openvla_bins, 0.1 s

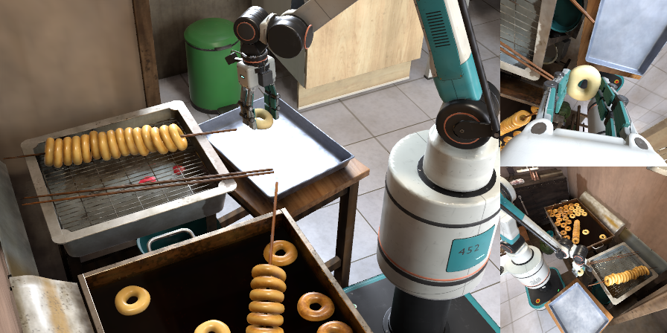R 27 -134 1918, 9 81 58, 81 -40 44, 59. Camera 2016, -2 -76 -65

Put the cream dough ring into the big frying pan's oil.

124 135 116 129 128 128 124
